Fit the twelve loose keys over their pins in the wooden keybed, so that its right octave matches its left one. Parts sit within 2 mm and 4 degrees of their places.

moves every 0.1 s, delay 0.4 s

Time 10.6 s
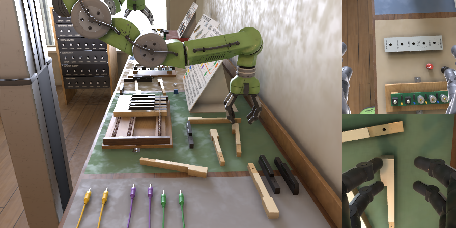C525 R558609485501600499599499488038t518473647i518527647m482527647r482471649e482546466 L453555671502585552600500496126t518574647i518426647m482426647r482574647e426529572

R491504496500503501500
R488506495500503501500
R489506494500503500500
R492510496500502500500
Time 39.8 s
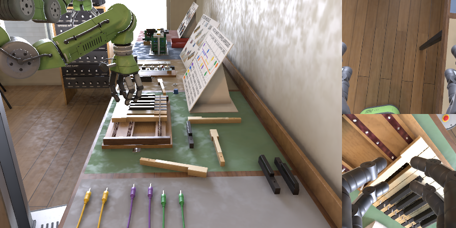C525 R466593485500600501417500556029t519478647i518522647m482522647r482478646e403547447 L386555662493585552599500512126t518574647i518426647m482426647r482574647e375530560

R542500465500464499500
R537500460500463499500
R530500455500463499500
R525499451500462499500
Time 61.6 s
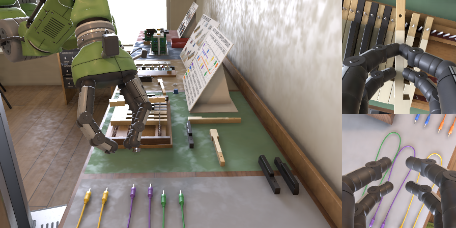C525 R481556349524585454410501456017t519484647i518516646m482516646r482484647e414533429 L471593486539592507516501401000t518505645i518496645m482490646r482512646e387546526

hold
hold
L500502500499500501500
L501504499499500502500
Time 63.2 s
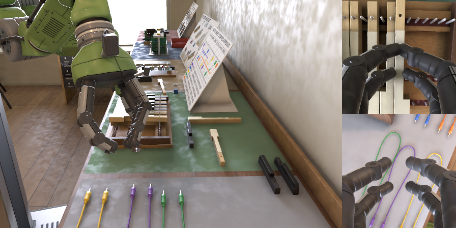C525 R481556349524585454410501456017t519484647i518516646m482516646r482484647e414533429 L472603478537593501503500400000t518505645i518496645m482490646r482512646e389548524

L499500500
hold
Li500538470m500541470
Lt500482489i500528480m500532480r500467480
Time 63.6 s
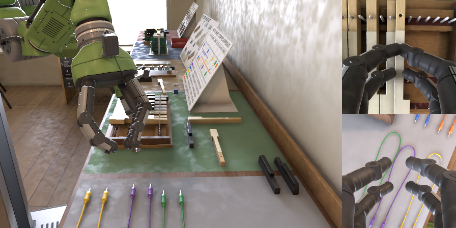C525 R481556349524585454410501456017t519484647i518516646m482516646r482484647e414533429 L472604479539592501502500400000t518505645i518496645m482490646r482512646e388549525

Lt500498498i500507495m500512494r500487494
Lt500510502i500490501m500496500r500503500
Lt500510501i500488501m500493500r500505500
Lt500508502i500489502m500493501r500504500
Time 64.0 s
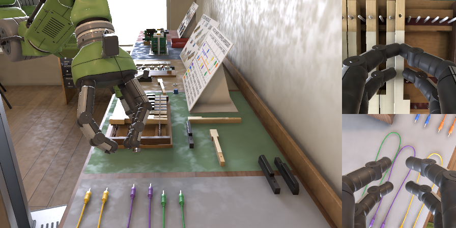C525 R481556349524585454410501456017t519484647i518516646m482516646r482484647e414533429 L472604478539592501502500400000t518505645i518496645m482490646r482512646e388549525

Lm500493501r500503500
Lr500501500
Lm500495501
Lr500499500
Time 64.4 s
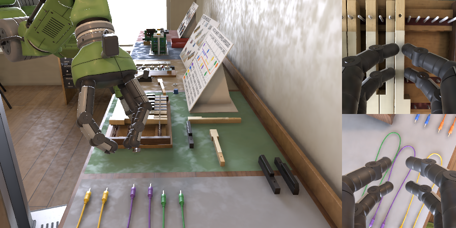C525 R481556349524585454410501456017t519484647i518516646m482516646r482484647e414533429 L472605478539592501502500400011t518514646i518487646m482487646r482515646e388549525

hold
hold
L499485503500499500500t500505499i500495500m500492501r500505500
L497471508500497500500m500491501
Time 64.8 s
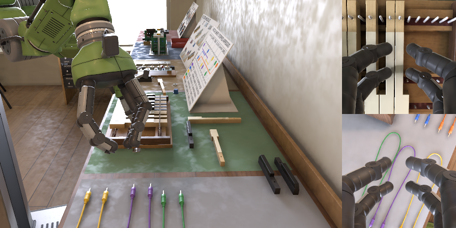C525 R481556349524585454410501456017t519484647i518516646m482516646r482484647e414533429 L472604478539592501502500400017t518516647i518484647m482483646r482517646e388549525

L493469522500490500500t500504500m500496500
L488480539500482501500m500501500
L486490549501477501500m500503500
L485496552501476500500
L484499553501475500500
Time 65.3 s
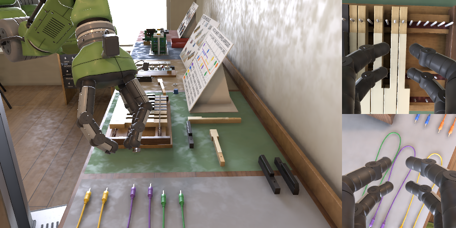C525 R481556349524585454410501456017t519484647i518516646m482516646r482484647e414533429 L471596482538592503508500400025t518521646i518479647m482475647r482521646e386547527

L484499553501475500500
L484500553502474501500
L484500553502474500500
L483500554502475500500
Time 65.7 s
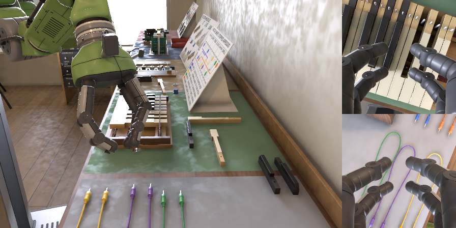C525 R481556349524585454410501456017t519484647i518516646m482516646r482484647e414533429 L465593503535592515540499408026t518521647i518479647m482478647r482522647e379547533

L483500554502475500500
L482499554503474500500
L482499553503474499500
L482499554503474499500
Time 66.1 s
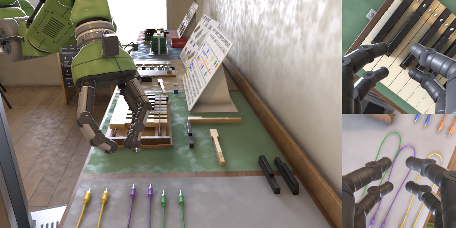C525 R481556349524585454410501456017t519484647i518516646m482516646r482484647e414533429 L459593525527592527570500428026t518521647i518479647m482478647r482522647e372547538

L482500553503475499500
L482500553503475499500
Re500501500 L482501553504474499500e500497498
L483503553504474499500
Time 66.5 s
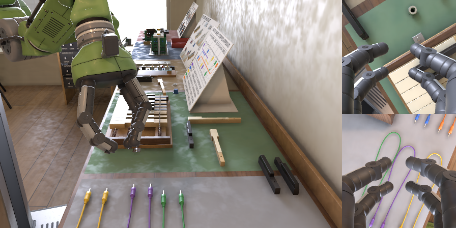C525 R481556349524585454410501456017t519484647i518516646m482516646r482484647e414533429 L452593547516591537591501458026t518521647i518479647m482478647r482522647e367546539

L484506550504476499500
L488514535503483499500
L492521519502491500500
L497516508
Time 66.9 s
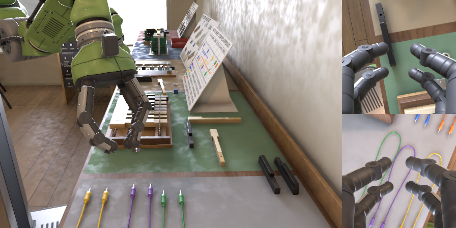C525 R481556349524585454410501456017t519484647i518516646m482516646r482484647e414533429 L445594568503590544600501492026t518521647i518479647m482478647r482522647e366546538

L499506503501499500500
L499500500
hold
L499501500
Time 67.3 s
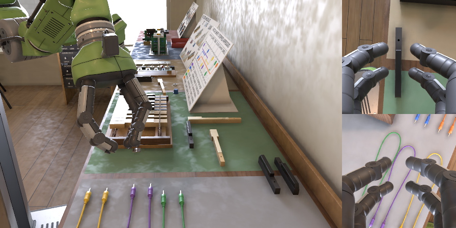C525 R481556349524585454410501456017t519484647i518516646m482516646r482484647e414533429 L442601578496589546600500508026t518521647i518479647m482478647r482522647e368549538

L499508500
L499516500
L499520500
L499518501
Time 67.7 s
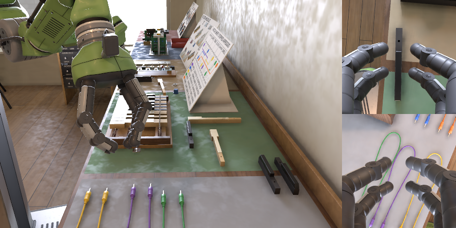C525 R481556349524585454410501456017t519484647i518516646m482516646r482484647e414533429 L442601578496588546600500509026t518521647i518479647m482478647r482522647e368549538

L499514500
L499509500
L499504500
hold
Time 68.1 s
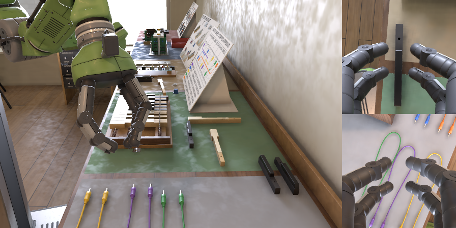C525 R481556349524585454410501456017t519484647i518516646m482516646r482484647e414533429 L442608578495588546600501509026t518521647i518479647m482478647r482522647e368551538

hold
Lt500497500i500503500m500503500r500497500
Lt500495500i500505500m500506500r500495500
Lt500494500i500505500
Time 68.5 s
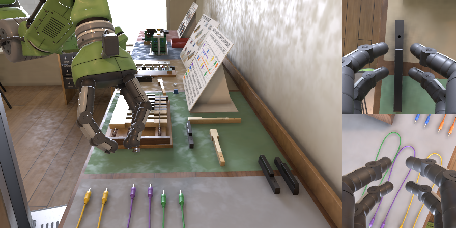C525 R481556349524585454410501456017t519484647i518516646m482516646r482484647e414533429 L442611578496588546600500509026t518521647i518479647m482478647r482522647e368552538

Lt500495500i500505500m500506500r500495500
Lt500495500i500505500m500506500r500495500
Lt500495500i500505500m500506500r500495500
Lt500495500i500505500m500506500r500495500
Lt500495500i500505500m500506500r500495500
Lt500495500i500505500m500501499r500500499
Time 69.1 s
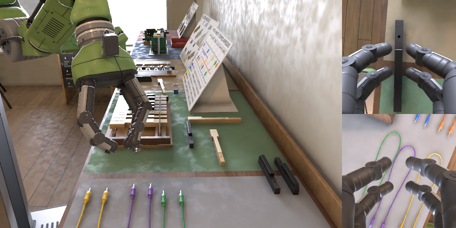C525 R481556349524585454410501456017t519484647i518516646m482516646r482484647e414533429 L442611578496588546600500509014t518514647i518485647m482485647r482516647e368552538

Lt500495500i500505500
Lt500499499i500502499m500505498r500496499
L499494500t500492496i500512494m500517494r500484495
L499487500t500482489i500526484m500531484r500470485
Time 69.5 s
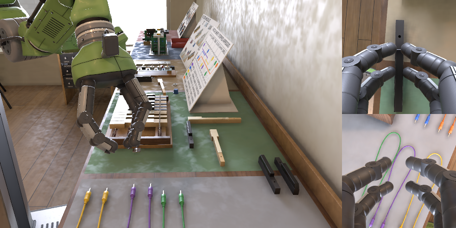C525 R481556349524585454410501456017t519484647i518516646m482516646r482484647e414533429 L442610578496588546600500509002t518508647i518490647m482489648r482513647e368552538

L499477500t500473482i500538472m500542470r500458471
L499472501t500472480i500539470m500544467r500456468
L499480501t500473481
L499492501r500457469
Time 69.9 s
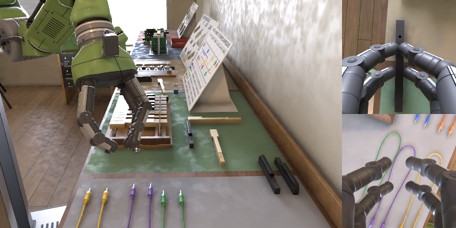C525 R481556349524585454410501456017t519484647i518516646m482516646r482484647e414533429 L442609578496588546600500509000t518505646i518494646m482490647r482512647e368551538

hold
hold
hold
hold
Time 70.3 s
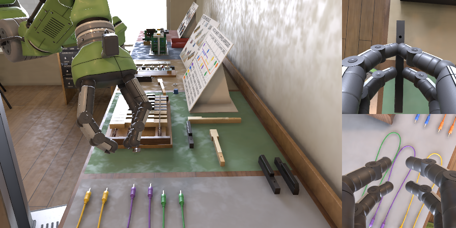C525 R481556349524585454410501456017t519484647i518516646m482516646r482484647e414533429 L442600578496588546600500509000t518503645i518494645m482491647r482512646e368549538

L500485497500502500500
L502472492500505500500
L509471478500512499500
L515479464500520500500
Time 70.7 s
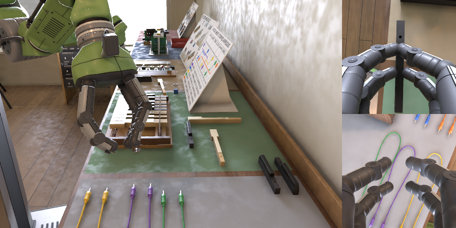C525 R481556349524585454410501456017t519484647i518516646m482516646r482484647e414533429 L442600578496588546600500509000t518503645i518494645m482491647r482512646e368549538

L519488455500525500500
L521496452499527500500
L521500451499528500500
L521500451499528500500
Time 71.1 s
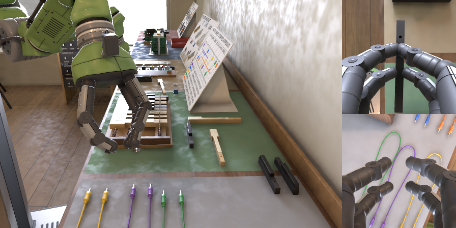C525 R481556349524585454410501457017t519484647i518516646m482516646r482484647e414533429 L445590569504588547600500492000t518503645i518494645m482491647r482512646e367546539

L520500451499528500500
L520501451498527500500
L520501451498527500500
L520500451499528500500
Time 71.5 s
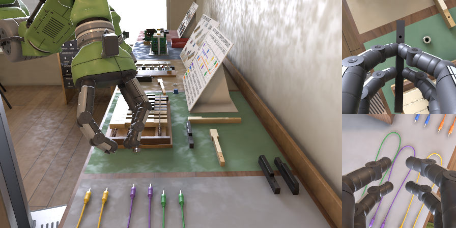C525 R481556349524585454410501456017t519484647i518516646m482516646r482484647e414533429 L454589549521588542589501455000t518503645i518494645m482491647r482512646e367546539

L520499451499528500500
L520499450499528500500
L520500450498528500500
L519500451498527500500
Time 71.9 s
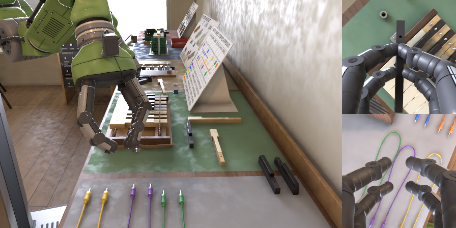C525 R481556349524585454410501456017t519484647i518516646m482516646r482484647e414533429 L463589529534589531565501424000t518503645i518494645m482491647r482512646e372547538

L519501451499527499500
L519504454499526499500
L513513467499519500500
L507519482498511500500
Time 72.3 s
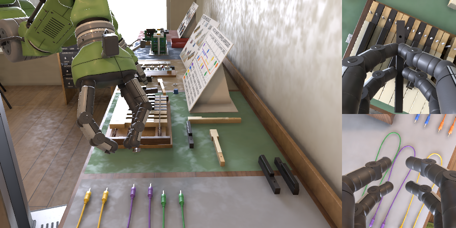C525 R481556349524585454410501456017t519484647i518516646m482516646r482484647e414533429 L472589508542589515532501405000t518503645i518494645m482491647r482512646e379547534

L502515493
hold
R498498501
hold
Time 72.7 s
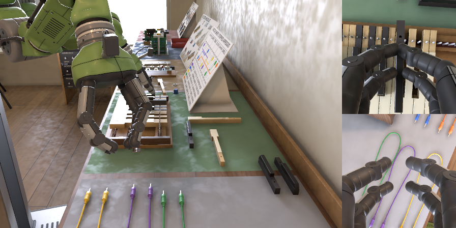C525 R481556349523585454410501456017t519484647i518516646m482516646r482484647e414533429 L478594493544590503505501400000t518503645i518494645m482491647r482512646e384548530

hold
L499502500500501500500
L499504500
L499506500500501500500
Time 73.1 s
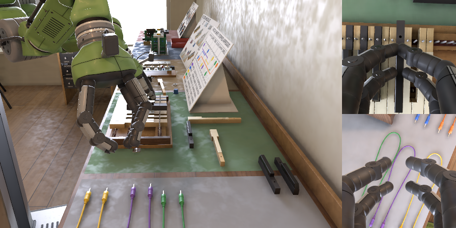C525 R481556349524585454410501456017t519484647i518516646m482516646r482484647e414533429 L478596493545589502504500400000t518503645i518494645m482491647r482512646e384549530

L498505500
L498504502
L498502503
L498502502
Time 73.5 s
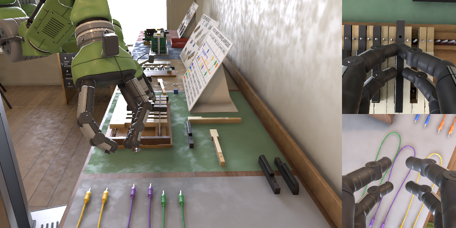C525 R481556349524585454410501456017t519484647i518516646m482516646r482484647e414533429 L478597493545589501503500400000t518503645i518494645m482491647r482512646e384549530

L498503500
L499504499
L500504500
L499505500500500499500
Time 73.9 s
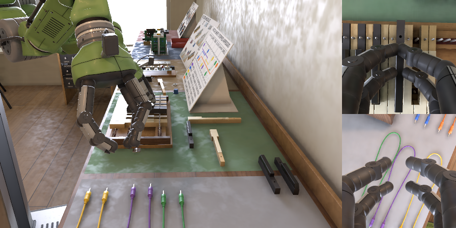C525 R481556349524585454410501456017t519484647i518516646m482516646r482484647e414533429 L477599493545589501503500400000t518503645i518494645m482491647r482512646e384550531

L499507501500500498500
L498508501
L498507501
L499503500
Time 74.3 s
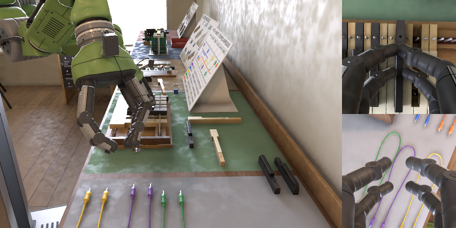C525 R481556349524585454410501456017t519484647i518516646m482516646r482484647e414533429 L478601493545589501503500400000t518503645i518494645m482491647r482512646e384550531

hold
hold
hold
Lt500477484i500535474m500540471r500460473
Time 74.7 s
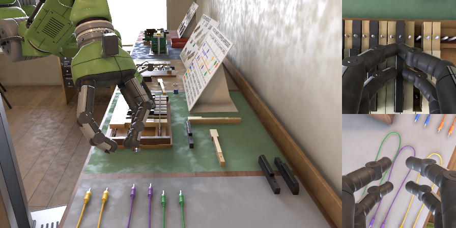C525 R481556349524585454410501456017t519484647i518516646m482516646r482484647e414533429 L478604493546589501503500400000t518503645i518494645m482491647r482512646e383551531

Lt500490493i500519488m500523486r500475487
Lt500506500i500498499m500502497r500496497
Lt500511502i500490502m500493500r500504500
Lm500493500r500505500
Li500492502m500494500
Lm500498500
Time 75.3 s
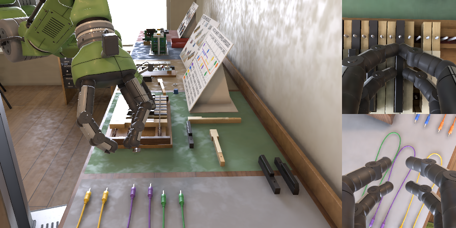C525 R481556349524585454410501456017t519484647i518516646m482516646r482484647e414533429 L478604493546589501503500400000t518506645i518495644m482490647r482512646e383551531

L499500501t500501500r500500501
Lm500501500r500499500
Lr500499500
hold
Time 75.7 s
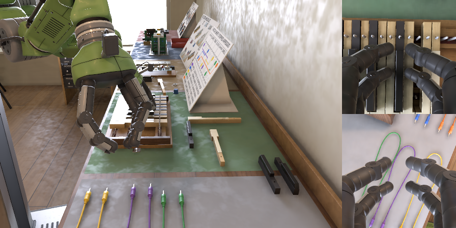C525 R481556349524585454410501456017t519484647i518516646m482516646r482484647e414533429 L478604493546589501503500400015t518515647i518484647m482483646r482517647e383551531

hold
L499484504500498500500t500506500i500495500m500495500r500505500
L500472511499495501500i500494500m500494500r500506500
L502475529497487503500
L504488547495478506500
L505495556494473507500
L506498557494472508500
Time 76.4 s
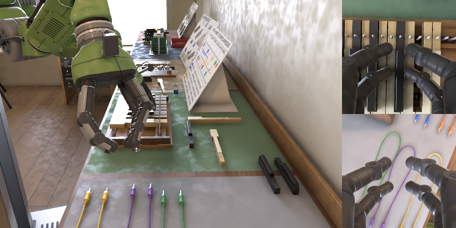C525 R481556349524585454410501456017t519484647i518516646m482516646r482484647e414533429 L478600494546589502505500400021t518519647i518482647m482482646r482518647e383550531

L506499558494472507500
L506498558494471507500
L506498558494471506500
L505498558494471506500
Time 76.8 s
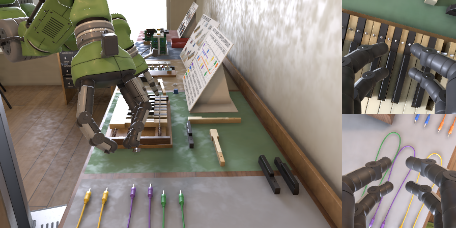C525 R481556349524585454410501456017t519484647i518516646m482516646r482484647e414533429 L479595512537593508535494406027t518521647i518478647m482478646r482522647e386548534

L504499558494472506500
L505499558494472506500
L505499559494472506500
L505499558494472505500
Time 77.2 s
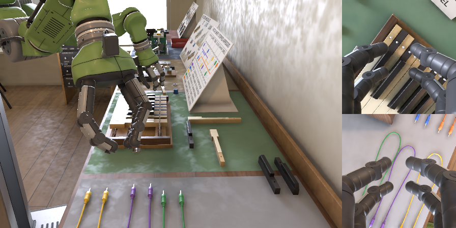C525 R481556349524585454410501456017t519484647i518516646m482516646r482484647e414533429 L482595536524596511570491429027t518521647i518478647m482478646r482522647e393546537

L504499558495472505500
L503500558495471505500
L504506556494472504500
Re500501500 L504514550495476504500e525486529
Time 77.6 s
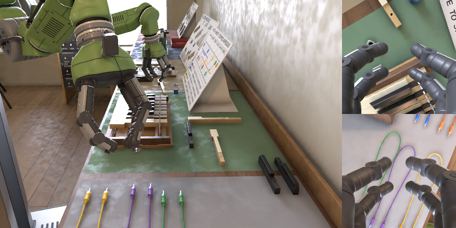C525 R481556349524585454410501456017t519484647i518516646m482516646r482484647e414533429 L484595560511599508593492463027t518521647i518478647m482478646r482522647e403543545

L502522534497484503500
L501524516499492501500
L499517504
L499506500
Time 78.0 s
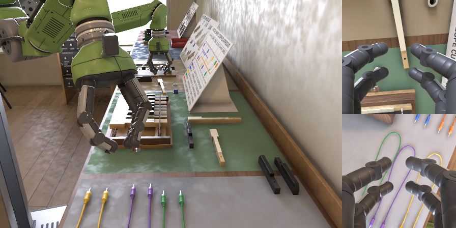C525 R481556349524585454410501456017t519484647i518516646m482516646r482484647e414533429 L487597583502600502600498503027t518521647i518478647m482478646r482522647e415538557

hold
L499500499500500499500
hold
hold
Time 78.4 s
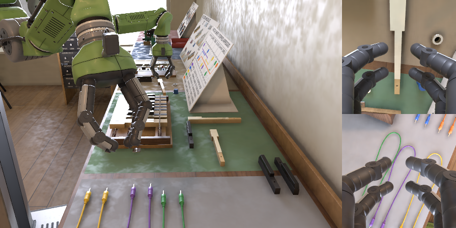C525 R481556350524585454410501456017t519484647i518516646m482516646r482484647e414533429 L487605590499600499599501514027t518521647i518478647m482478646r482522647e417538560

hold
hold
L497508500
L496517501
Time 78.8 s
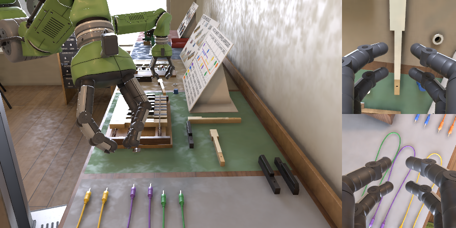C525 R481556349524585454410501456017t519484647i518516646m482516646r482484647e414533429 L487605590500600500599500515027t518521647i518478647m482478646r482522647e417538560

L497521501
L499518501
L499513500
L499508500
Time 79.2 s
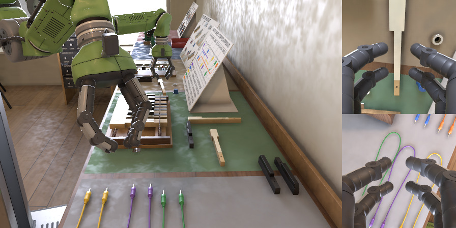C525 R481556349524585454410501456017t519484647i518516646m482516646r482484647e414533429 L487607590500600499599500514027t518521647i518478647m482478646r482522647e416539560

L499504500
hold
hold
Lt500497500i500503500m500502500r500497500
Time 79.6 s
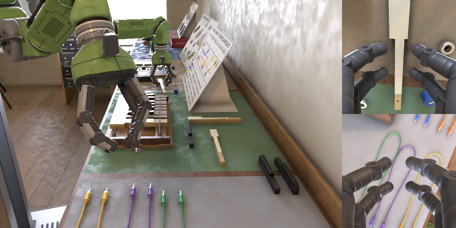C525 R481556350524585454410501456017t519484647i518516646m482516646r482484647e414533429 L487614590500600499599500514027t518521647i518478647m482478646r482522647e417541560

Lt500495500i500506500m500505500r500494500
Lt500495500
Lt500495500i500506500m500505500r500494500
Lt500495500i500506500m500505500r500494500
Lt500495500i500506500m500505500r500494500
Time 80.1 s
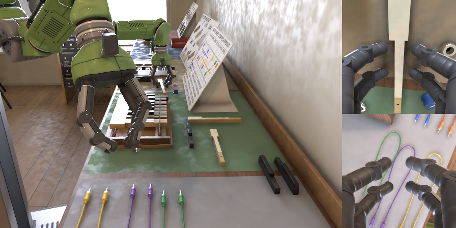C525 R481556349524585454410501456017t519484647i518516646m482516646r482484647e414533429 L487615590500600500599500514024t518520647i518480647m482479646r482520647e417541560

Lt500495500i500506500m500505500r500494500
Lt500499500i500501499m500505500r500494499
L499499500t500494497i500510496m500508497r500491496
L499494500t500482491i500527485m500524487r500474486
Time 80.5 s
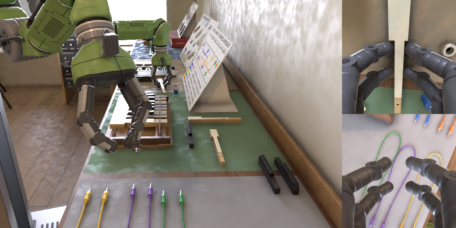C525 R481556349524585454410501456017t519484647i518516646m482516646r482484647e414533429 L487615590500600500599500514011t518513647i518487647m482485646r482513647e417541560

L499487500t500472483i500540473m500538474r500461473
L499477500t500469481i500543469m500541471r500458469
L498472500t500470481
L499479500
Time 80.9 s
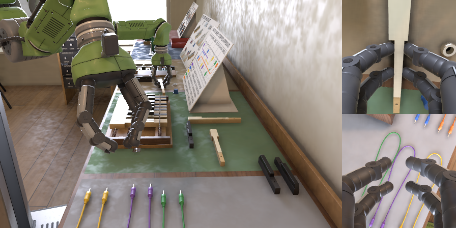C525 R481556349524585454410501456017t519484647i518516646m482516646r482484647e414533429 L487614590500600500599500514006t518511646i518489647m482488646r482510647e417541560

hold
hold
hold
hold
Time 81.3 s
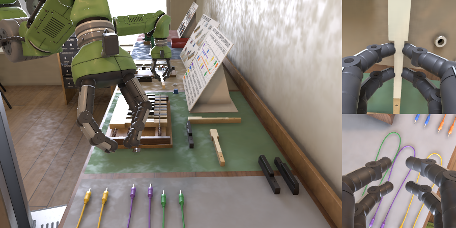C525 R481556349524585454410501456017t519484647i518516646m482516646r482484647e414533429 L487605590501600500599499514005t518510646i518489646m482489646r482509646e416539559

L498484496500499500500
L497470490500497500500
L495469474501491500500
L492479458500485501500
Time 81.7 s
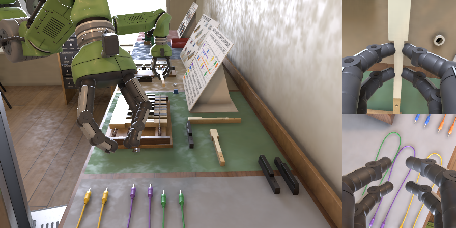C525 R481556350524585454410501456017t519484647i518516646m482516646r482484647e414533429 L487605590500600500599500514005t518510646i518489646m482489646r482509646e416539559

L490489448500482501500
L490495445500480501500
L490499444500480501500
L490500443500480501500
